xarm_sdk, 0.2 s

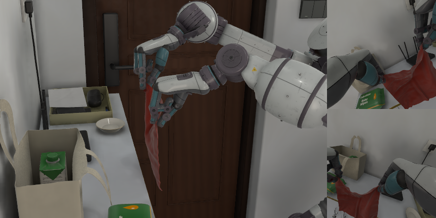R 845 104 1230, 24 30 -92, 97 0 25, 0, tips 21 50 154, 25 66 156, 9 56 78. L 839 291 1193, 34 -14 -93, -94 4 -35, 0, tips 22 -49 154, 26 -68 156, 9 -56 78. Camera 1044 1404 1679, -18 -91 -37, -98 19 1
right.set_servo_cartesian([845.1, 103.9, 1229.9, 164.9, -16.6, 94.3])
right.set_gripper_position(0)
right.move_thumb(20.6, 49.8, 154.0)
right.move_index(24.9, 66.2, 155.5)
right.move_middle(8.6, 55.7, 78.2)
left.set_servo_cartesian([839.1, 291.2, 1192.8, -159.6, -6.6, -94.8])
left.set_gripper_position(0)
left.move_thumb(21.9, -48.9, 154.5)
left.move_index(25.9, -67.6, 156.0)
left.move_middle(8.6, -55.5, 78.5)

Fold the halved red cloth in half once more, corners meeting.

right.set_servo_cartesian([844.0, 104.1, 1215.4, 164.6, -18.9, 101.2])
right.set_gripper_position(2)
right.move_thumb(22.7, 69.7, 146.4)
right.move_index(27.9, 45.7, 147.7)
right.move_middle(8.6, 55.1, 78.6)
left.set_servo_cartesian([839.6, 299.0, 1204.1, -162.8, -2.1, -99.5])
left.move_thumb(23.3, -70.9, 146.6)
left.move_index(28.4, -46.9, 148.0)
left.move_middle(8.6, -55.0, 79.0)
